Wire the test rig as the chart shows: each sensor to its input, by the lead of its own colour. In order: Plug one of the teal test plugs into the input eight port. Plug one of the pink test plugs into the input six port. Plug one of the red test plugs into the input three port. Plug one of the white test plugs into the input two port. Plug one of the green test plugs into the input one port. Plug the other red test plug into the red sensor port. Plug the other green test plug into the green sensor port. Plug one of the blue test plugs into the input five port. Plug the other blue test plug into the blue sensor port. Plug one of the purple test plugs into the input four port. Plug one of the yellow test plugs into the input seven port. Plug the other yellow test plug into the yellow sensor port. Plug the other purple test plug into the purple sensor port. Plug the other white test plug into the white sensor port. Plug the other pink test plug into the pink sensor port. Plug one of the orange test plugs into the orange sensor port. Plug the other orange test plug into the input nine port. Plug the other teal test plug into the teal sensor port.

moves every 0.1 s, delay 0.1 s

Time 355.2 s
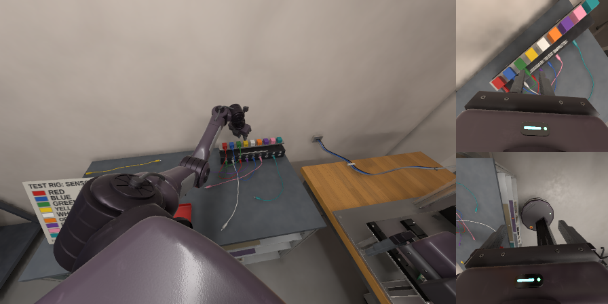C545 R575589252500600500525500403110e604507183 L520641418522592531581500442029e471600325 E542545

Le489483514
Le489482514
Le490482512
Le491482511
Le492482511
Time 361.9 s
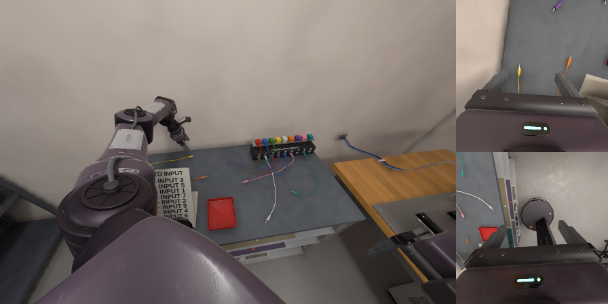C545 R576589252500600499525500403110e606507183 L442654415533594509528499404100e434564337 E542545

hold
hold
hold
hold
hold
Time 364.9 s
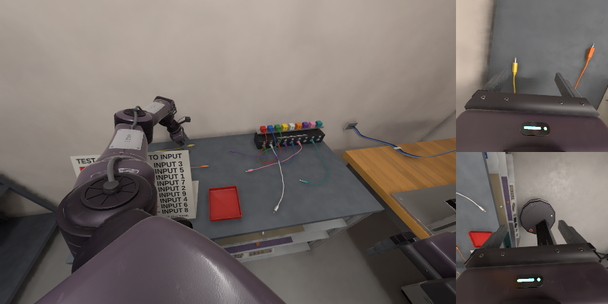C545 R575589252500600499525500403110e604507183 L441654414533594509528500404100e433564337 E542545

L501504498500501500500
L502507499
L503508500501501500500
L502508499501501500500
L500505498500501500500
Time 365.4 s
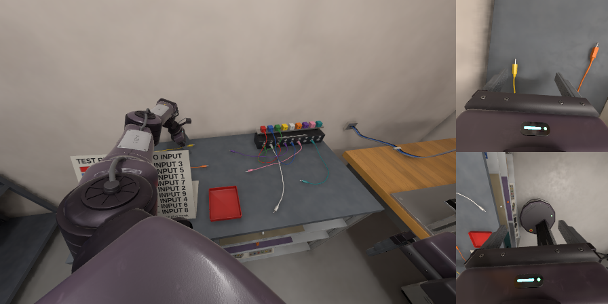C545 R575589252500600499525500403110e604507183 L442657415533594509526500404100e437567338 E542545

L501502498
L501500498
hold
hold
hold
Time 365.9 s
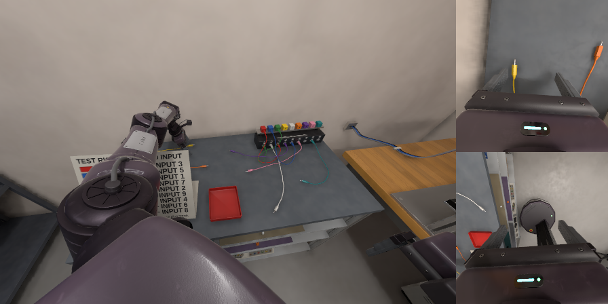C545 R575589252500600499525500403110e604507183 L442659415533594508525500403100e440569338 E542545

hold
hold
L502498497
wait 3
L500500497
L501501497
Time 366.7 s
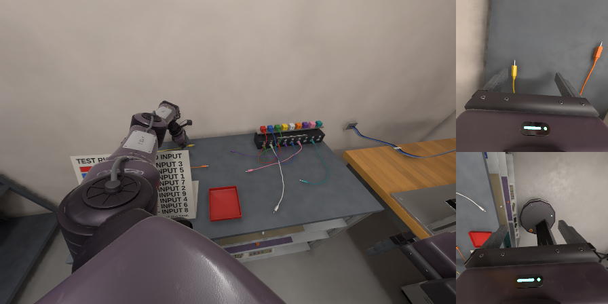C545 R575589252500600499525500403110e604507183 L442659415533594508526500403100e440569338 E542545

L501503497
L500505497
L500506497
L500506498
L500504498
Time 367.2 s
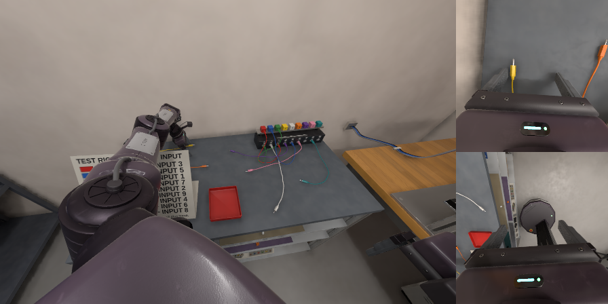C545 R575589252500600499525500403110e604507183 L442663415533594508525499403100e442571338 E542545

L500501497
L500500497e498499500
hold
hold
hold
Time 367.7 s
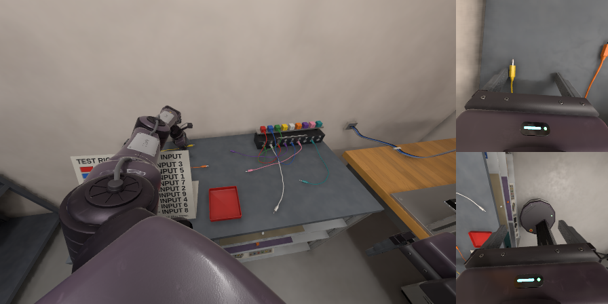C545 R575589252500600499525500403110e605507183 L442664415533594508525500403100e441571338 E542545

L500498497500500500460
L500498497500500500460
L500498498500500500460
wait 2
L501499497501500500460
L501499497501500500460
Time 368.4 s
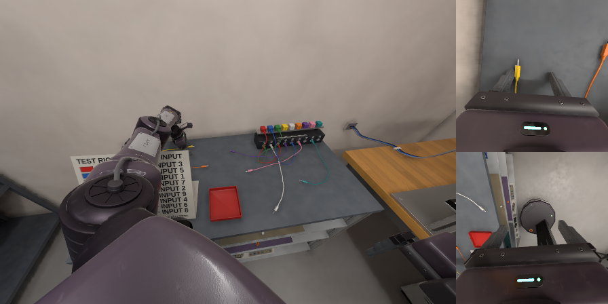C545 R575589252500600499525500403110e605507183 L442664415533594508525499403068e442571338 E542545

L500498497500500500460
L500498497500500500460
L501498497500500500460
L500499497500500500460
L501499498500500500464
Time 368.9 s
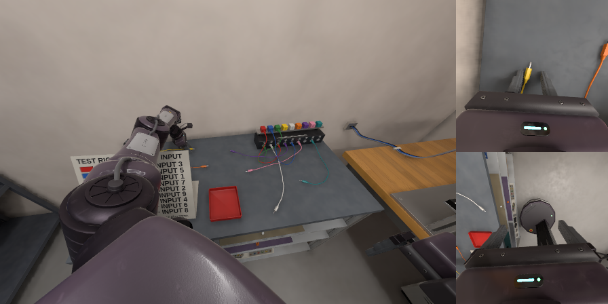C545 R575589252500600499525500403110e605507183 L442664415533594508525500403029e441571338 E542545

hold
hold
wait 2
R500498499 L501497497
R500492499e500493503 L501491497e500493500
R500485498e500485503 L500483497e501486500
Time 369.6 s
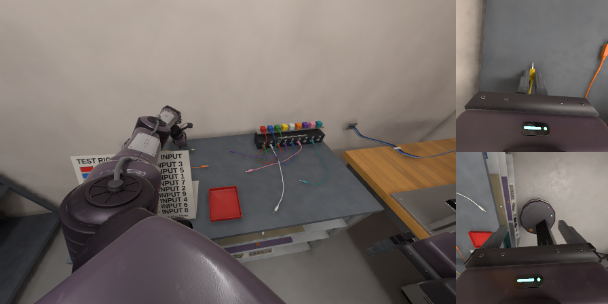C545 R575589252500600499525500403110e604507183 L442664415533594508525500403011e441571338 E542545

R500479497e500479502 L499477497e501480500
R500474497e499477501 L500473497e500477500
R500474498e499477502 L501473497e500477501
R500477499e499478503 L501475497e501479500
R500480499e500479503 L500478497e502481500
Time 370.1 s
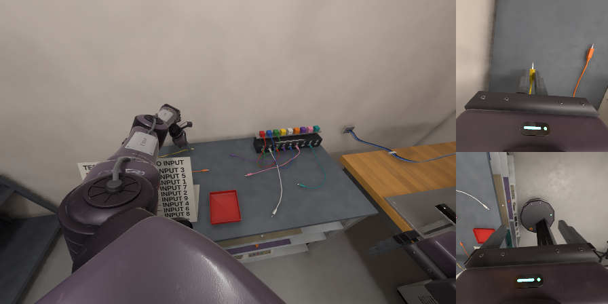C545 R575587252500600500525500403110e604506183 L442662415533594508525500403011e440570338 E542545

R500480499e500480503 L500479497e502481500
R500480498e500480503 L501479497e502482500
R500481498e500480503 L501480497e503482500
R500481498e501480503 L500480497e503482500
R500484498e501480504 L500482497e505484500
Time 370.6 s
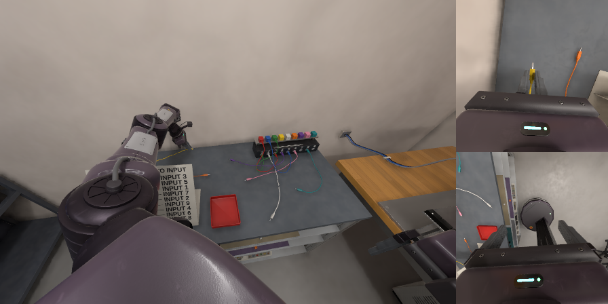C545 R575587252500600499525500403110e604505183 L442662415533594508525499403011e440569338 E542545

R500490498e501485504 L501489497e506490500
Le504497500
L500498498
hold
R500499498
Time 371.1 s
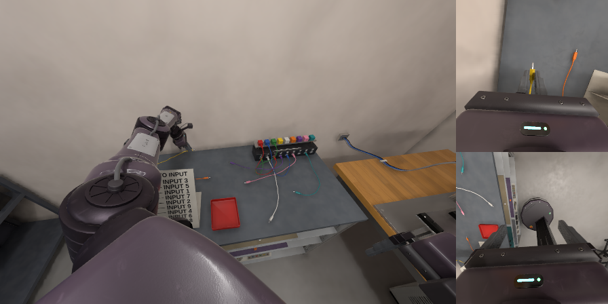C545 R575589252500600499525499403110e604507183 L442664415533594508525499403011e441571338 E542545

hold
L501496497
L501494496
L501489496501499500500
L502482496501499499500
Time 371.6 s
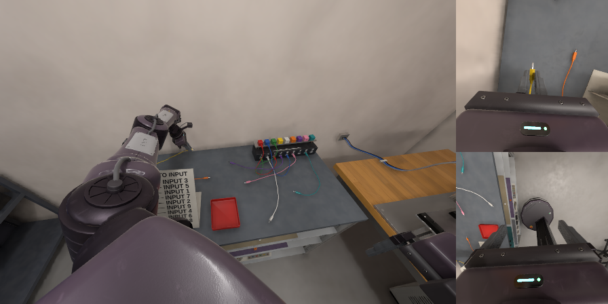C545 R575589252500600499525500403110e604507183 L442662415533594509526500403011e438569338 E542545

L502475495501498499500
L503469495502498499500
L503462495503498498500
L505456494503497498500
L505454494502497498500
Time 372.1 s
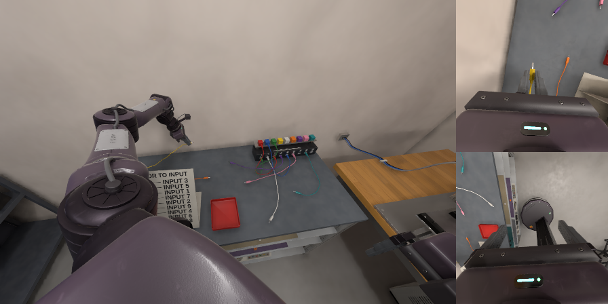C545 R575589252500600499525500403110e605507183 L443647414535593514530503405011e424561333 E542545

L505454494502497498500
L505454494503497497500
L504455493503497497500
L505456493503497498500
L509455493503497498500
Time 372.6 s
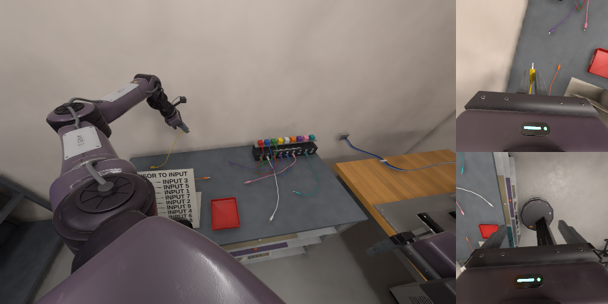C545 R575589252500600499525500403110e605507183 L445622412537590521536507407011e411553324 E542545

L514455492502497497500
L518457490502497497500
L521459489502497497500
L525462489502497496500
L529465488502497495500
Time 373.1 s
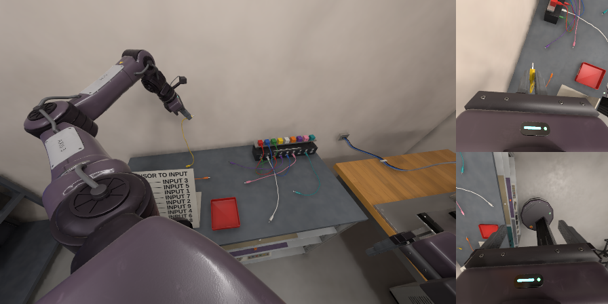C545 R575589252500600499525500403110e605507183 L455598408540587528542509410011e406550319 E542545

L533469486502497496500
L536472484502497496500
L537474483502498495500
L537475484502498495500
L538475484502498495500
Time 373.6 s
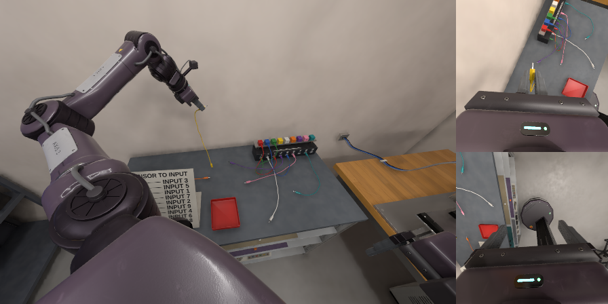C545 R575589252500600499525500403110e605507183 L473583401546582534548509413011e405550318 E542545

L539477484502497495500
L539480483501496495500
L539483481501495495500
L539488479501494496500
L539493477500494496500
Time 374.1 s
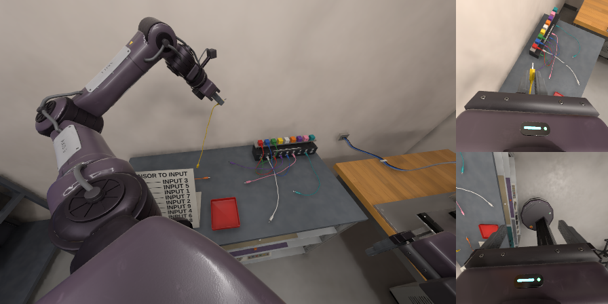C545 R575589252500600499525500403110e604507184 L495573392550577540556507417011e409550322 E542545

L538497475499493496500
L537502474499492496500
Re500500502 L536506473498491496500e518498514
L536508472498491497500
L536506473499491497500
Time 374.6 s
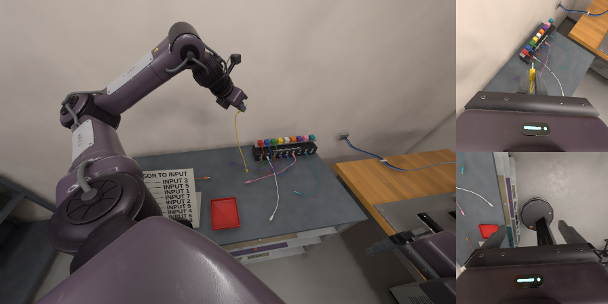C545 R575589252500600499525500403110e604507184 L515573379548575545568501427011e416550328 E542545

L534507474498491497500e529495517
L530505476498492497500e528490514
L525503478499493497500e527488512
L520502482500494498500e523488509
L515502487500496498500e517489506
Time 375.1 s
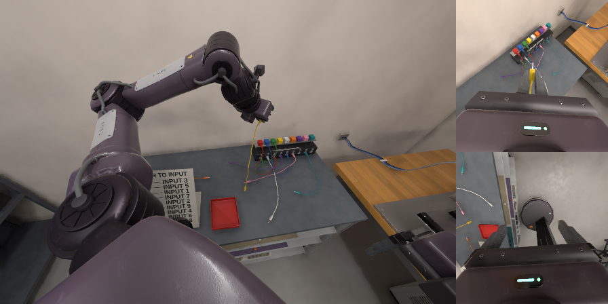C545 R575589252500600499525500403110e604507184 L532577367545573551578495438011e430547337 E542545

L508501492500498499500e511493503
L504500495e507495502
hold
hold
L499500498500499500500
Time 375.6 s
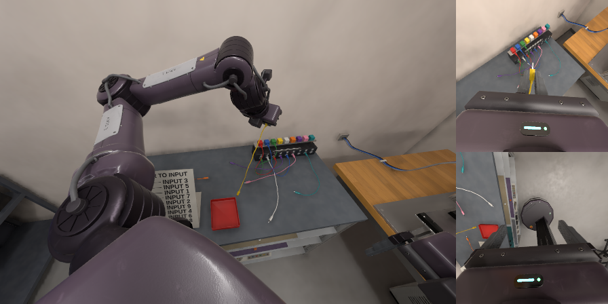C545 R575589252500600499525500403110e604507184 L536578365544573552580494440011e435543338 E542545

hold
L500499498500500500500
hold
hold
hold
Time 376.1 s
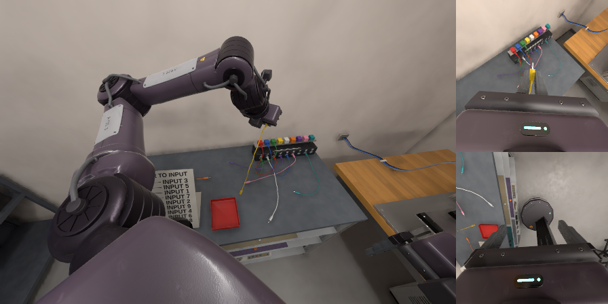C545 R575589252500600499525500403110e604507184 L536578364544573552580494441011e435543339 E542545

hold
hold
hold
hold
hold
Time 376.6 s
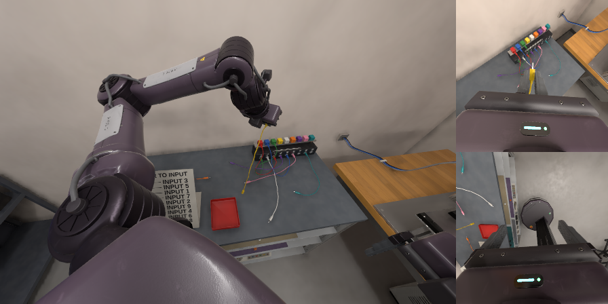C545 R575589252500600500525500403110e604507184 L536578364544573552580494441011e435543338 E542545

hold
hold
hold
hold
hold
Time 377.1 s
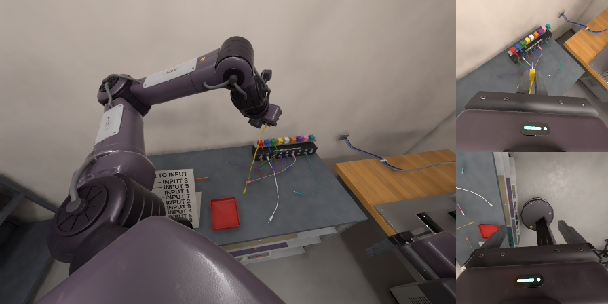C545 R575589252500600499525500403110e604507184 L536578364544573552580494441011e435543338 E542545

hold
hold
hold
hold
hold
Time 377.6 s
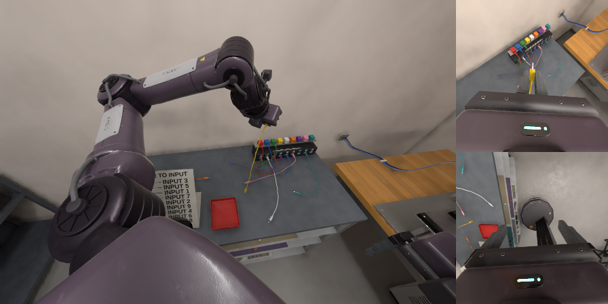C545 R575589252500600499525500403110e604507184 L536578364544573552580494441011e435543338 E542545

hold
hold
hold
hold
hold
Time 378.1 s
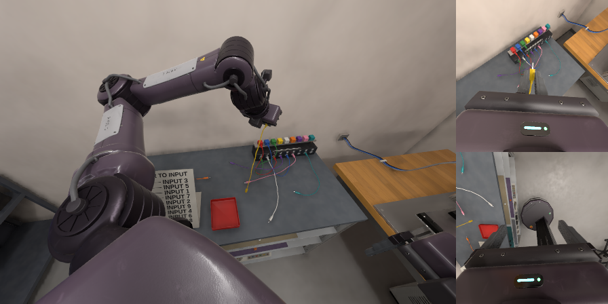C545 R575589252500600499525500403110e604507184 L536578364544573552580494441011e435543338 E542545

hold
hold
hold
hold
hold
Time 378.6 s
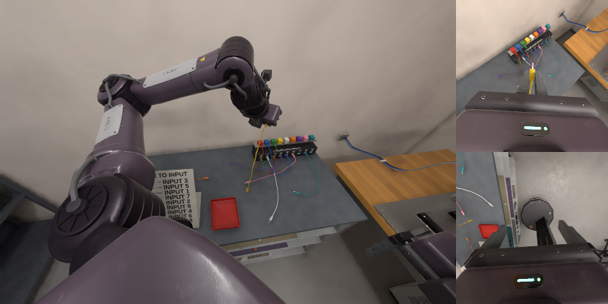C545 R575589252500600499525500403110e604507184 L536578364544573552580494441011e435543338 E542545

hold
hold
hold
hold
hold
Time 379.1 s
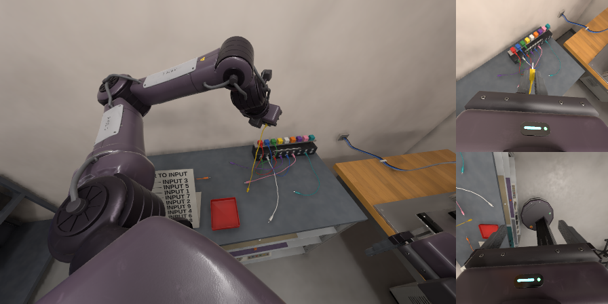C545 R575589252500600499525500403110e604507184 L536578364544573552580494441011e435543338 E542545

hold
hold
hold
hold
hold
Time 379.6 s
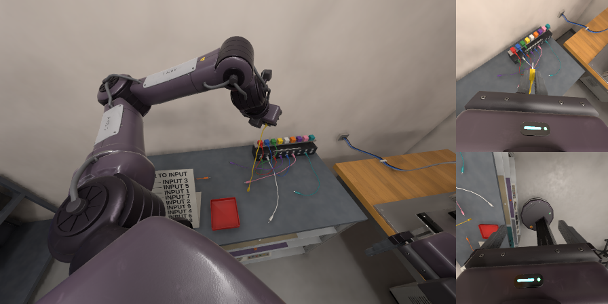C545 R575589252500600499525500403110e604507184 L536578364544573552580494441011e435543338 E542545

hold
hold
hold
hold
hold
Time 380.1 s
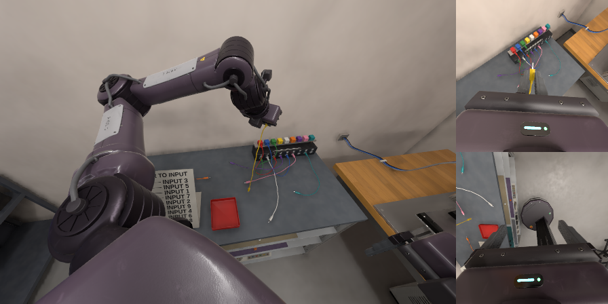C545 R575589252500600499525500403110e604507184 L536578364544573552580494441011e435543338 E542545

hold
hold
hold
hold
L501501499500501500500
L502505499499502501500e502497500
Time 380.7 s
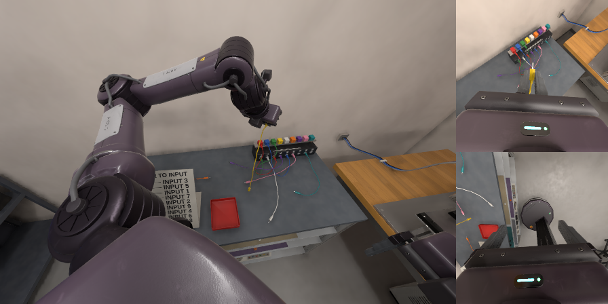C545 R575589252500600499525500403110e604507184 L536578364544573552580494441011e435543338 E542545

L504511499498503503500e504494500
L507515499497504504500e508494501
L510522498496506506500e511495503
L512527499496507507500
L515533499495508508500
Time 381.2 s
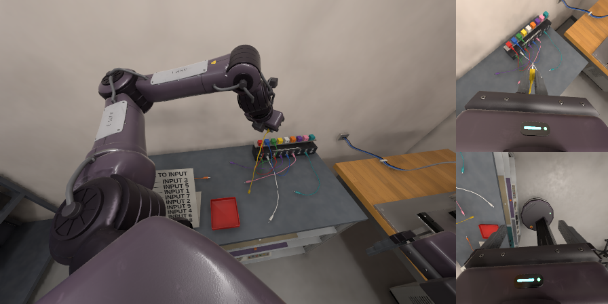C545 R575589252500600500525500403110e604507184 L540587365542579544575497434011e438540339 E542545

L518537501495508509500
L521537503496505509500
L523536504496503507500
L523535506497501505500e536505504
L523534508497498504500
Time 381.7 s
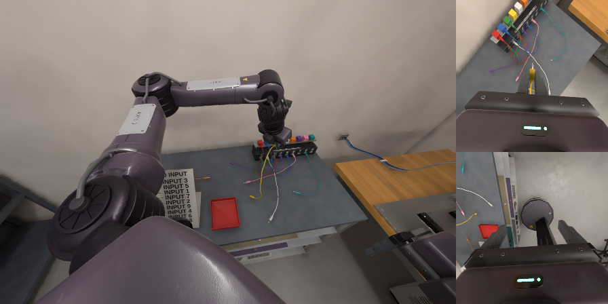C545 R575589252500600499525500403110e604507184 L551608367533589533568501427011e453544343 E542545

L524532511498495503500
L524532512498494502500
L526531513499493501500
L527530513499492500500
L527529513499492500500
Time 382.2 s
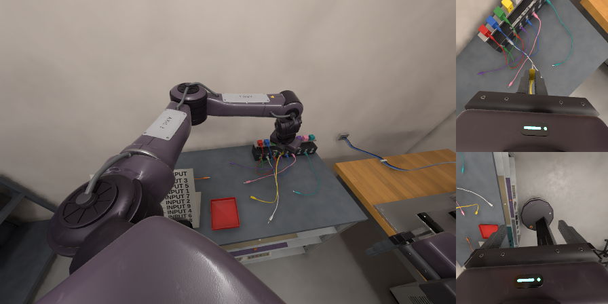C545 R575589252500600500525500403110e604507183 L565626374525592532575502434011e473549342 E542545

L525528513499492500500
L523525511499493499500
L522521510499494499500
L517516509499494500500
L513513507500495500500
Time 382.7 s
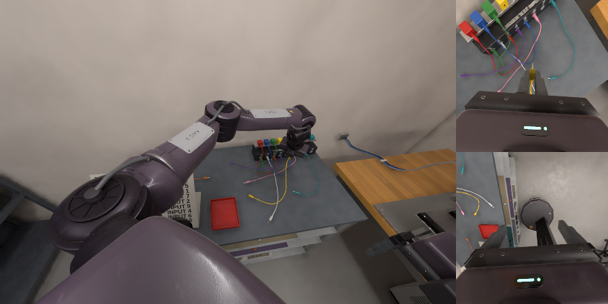C545 R575589252500600500525500403110e603507183 L579641381520593532583500445011e494558336 E542545

L508508505
L503504502500499500500
hold
L498499499
hold
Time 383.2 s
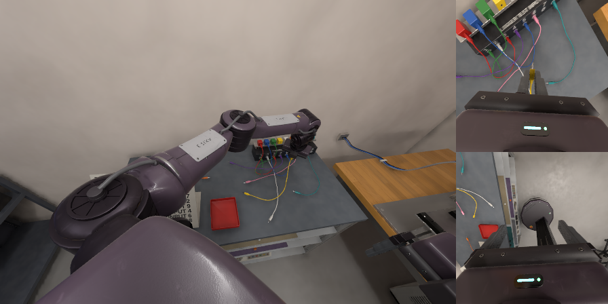C545 R575589252500600500525500403110e603507183 L582644383519593532585501448011e504561330 E542545

hold
L498499499
hold
hold
hold
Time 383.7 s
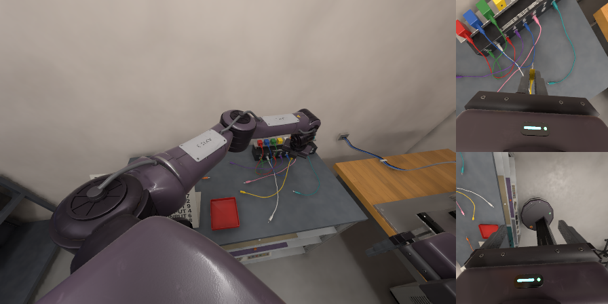C545 R575589252499600500525500403110e603507183 L582644383519593532585501448011e504561329 E542545

hold
hold
hold
hold
hold
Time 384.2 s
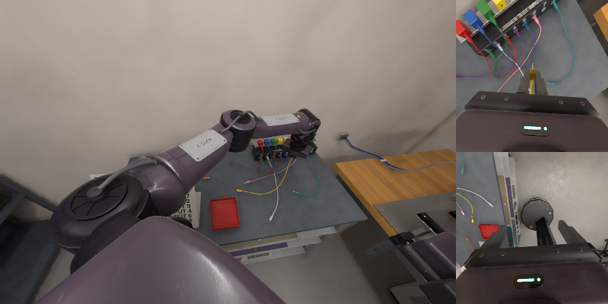C545 R575589252500600500525500403110e603507183 L582644383519593532585501448011e504561329 E542545

hold
hold
hold
hold
hold
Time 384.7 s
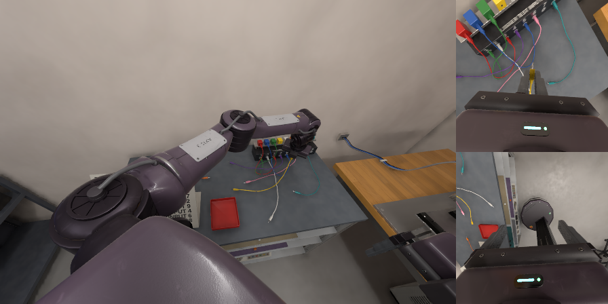C545 R575589252500600500525500403110e603507183 L582644383519593532585501448011e504561329 E542545

hold
hold
hold
hold
hold
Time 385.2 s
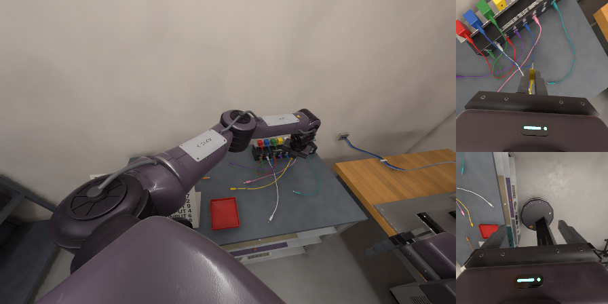C545 R575589252500600500525500403110e603507183 L582644383519593532585501448011e504561329 E542545

hold
hold
hold
hold
hold
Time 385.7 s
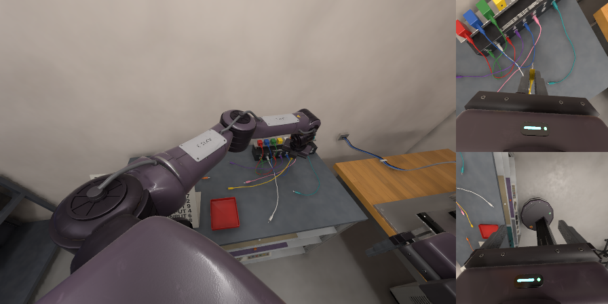C545 R575589252500600500525500403110e603507183 L582644383519593532585501448011e504561329 E542545

hold
hold
hold
L497499499
L496499499 B501499500
L495499498 B502498500
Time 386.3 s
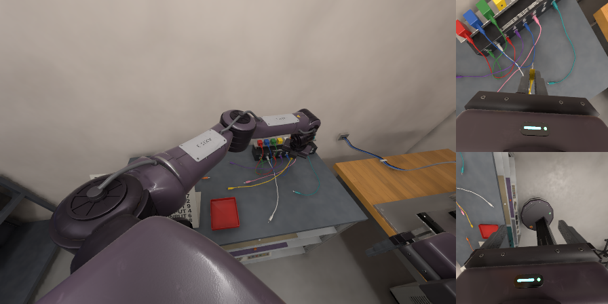C545 R575589252500600500525500403110e603507183 L582644383519593532585501448011e503561330 E542545

L496499498 B502498500
L496499498 B502498500
L495499498 B503498500
L493499498 B504497500
L493499498 B504497500
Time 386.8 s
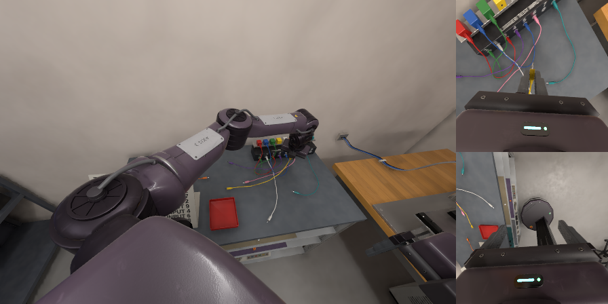C545 R575589252499600500525500403110e603507183 L580644383519593532585501448011e501561331 E542545

L493499498 B504497500
L493499498 B504496500
L492499498 B505496500
L491499497 B506496500
L491499497 B506495500
